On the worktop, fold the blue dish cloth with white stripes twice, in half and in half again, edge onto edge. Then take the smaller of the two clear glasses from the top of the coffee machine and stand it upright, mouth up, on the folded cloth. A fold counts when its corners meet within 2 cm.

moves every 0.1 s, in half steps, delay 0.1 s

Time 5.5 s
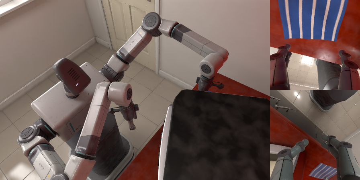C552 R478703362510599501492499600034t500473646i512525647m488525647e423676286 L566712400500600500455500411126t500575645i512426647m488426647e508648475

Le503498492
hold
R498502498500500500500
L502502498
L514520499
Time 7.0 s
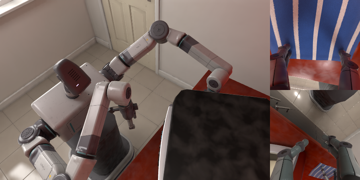C552 R478703363510599501492500600034t500473646i512525647m488525647e424678286 L578735398500600500455500411126t500575645i512426646m488426646e517656468

hold
L474500498500504500500
L449500495500510500500
L435500494500512500500
L433502494500512500500
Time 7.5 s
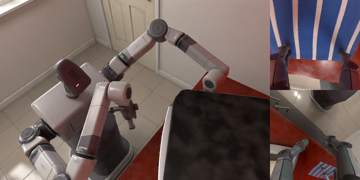C552 R478703363510599501492500600034t500473646i512525647m488525647e424678286 L572735397500600500451500413126t500575645i512425646m488426646e515655470

L433502494500512502500
L433502494500514502500i500502500
L431502494500512502500i500502501m500501501
L431502494500512502500
L437502494500512502500m500502501
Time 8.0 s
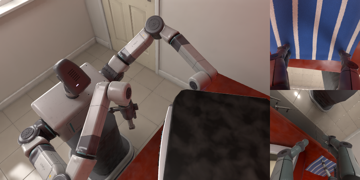C552 R478703363510599501492500600034t500473646i512525647m488525647e424678286 L555735395500600500442500418126t500575645i512425646m488424646e512654476

L443502493500510502500i500503501
L464502497500506502500m500503500
Li500504501
Lm500503501
L496502500i500503502
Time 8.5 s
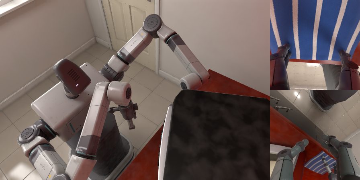C552 R478703363510599501492500600034t500473646i512525647m488525647e424678286 L546735394500600500437500422126t500575645i512425646m488426646e510654479

L496498500t500497500i500506501m500505501
L496472502t500491500i500510500m500510500
L498446504500496500500t500488500i500513500m500512500
L505440510500480500500t500489500i500511500m500511500
L510454517500460500500t500492500i500512500m500511500
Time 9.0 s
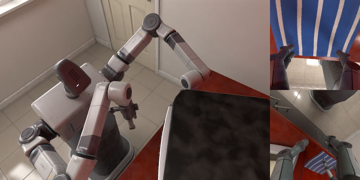C552 R478703363510599501492500600034t500473646i512525647m488525647e424678286 L547728395500600500439500421110t500565646i512437647m488438647e509653479

L514468525500440500500t500494500i500512500m500511500
L519472528502426500500t500494500i500511500m500511500
L517484531502420502500t500494500i500512500m500511500
L515494527502420502500t500493500i500512500m500512500
L515498527502418500500t500492500i500512500m500512500
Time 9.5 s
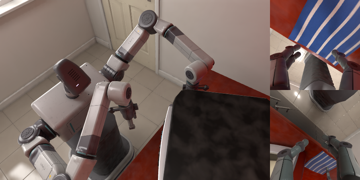C552 R478703363510599501492500600034t500473646i512525647m488525647e424678286 L551722402499600500496500400083t500555646i512455647m488454647e504649482

R502498502 L513500527502418500500t500491500i500512500m500512500
R525508510e503482510 L513500527502418500500t500490500i500512500m500512500
R556518519502500500500e506460524 L515502527502418500500t500491500i500511500m500512500
R587530530504498500500e526464548 L516502525502418500500t500491500i500505500m500505500
R606538541504498500500e548496564 L514504525502420500500t500488500i500504500m500504500
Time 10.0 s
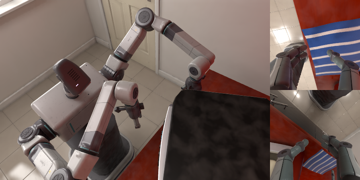C552 R486705366510599502492499600034t500473646i512525647m488525647e425674289 L556723408498600501565502424051t500541646i512472647m488472647e500644482

R617544546504498502500e561520579 L515502529502418500500t500488500m500502500e498498500
R614544542e560528583 L513502529500420500500t500496499i500505499m500505499e499504506
R612550536504498500500e554530585 L511502529500422500500t500487496i500512497m500512497e496496496
R603550529 L508498523502432500500t500498500i500501500m500501500e500496496
R584542518 L503496516502450500500t500492498i500503499m500504499e509510505
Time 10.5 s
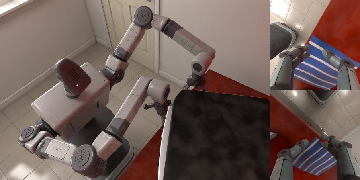C552 R517718376507600505491496599034t500473646i512525647m488525647e439676309 L560724416497600500599503487027t500525644i512481645m488480645e497642482

R561532512 L501496510500466500500t500502501i500494501m500494501e510512503
R533516505 L499496506500482500500e508506497
hold
L496496498t500501501
R496498498
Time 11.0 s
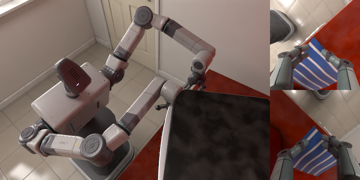C552 R528724378508600505490495599034t500473646i512525647m488525647e444680321 L561724418497600500600503508033t500526645i512476646m488475646e497643484

R498502500500502500500 L498502500
R496518498498506502500 L496520504500494500500
R491536493498508504500 L493536507500488500500
R489538493498508504500 L490538505500490500500
R489530495 L492528503500494500500
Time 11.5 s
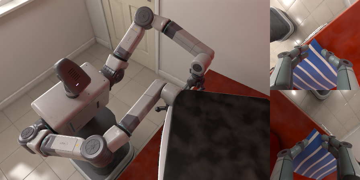C552 R528729377507600504495496600034t500473646i512525647m488525647e444682320 L560730419497600500599503513034t500526645i512475646m488475646e498644484

R494522499 L496522500
R496518498 L496520500
R498512500 L496514500
hold
hold
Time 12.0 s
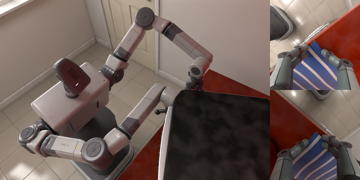C552 R527734377506600503496497600034t500474646i512525647m488525647e444685319 L560734418498600499599502515033t500526645i512475646m488475646e499645484

hold
R498502502t500505500i500495500m500495500 L494506499t500496500i500504500m500504500
L491504495
R498502504i500495500m500495500 L489504493i500504500
R498502504t500505500i500495500m500495500 L487504491t500496500i500504500m500504500
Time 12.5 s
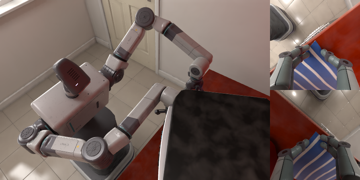C552 R527734377506600503496497600028t500476646i512521647m488521647e445685320 L560734418498600499599502515028t500524645i512479646m488478646e499645483

R498502504t500505500i500495500m500495500 L487504491i500504501m500504501
R498502504t500505500i500495500m500495500 L487504493t500496501i500504501
Rt500506500i500495500m500495500 L489506491i500505500m500504500
R498502504i500495500m500495500 L489506491t500496500i500506499m500504500
R498502504t500506500i500495500m500495500 L487506491t500495500i500506500m500505500
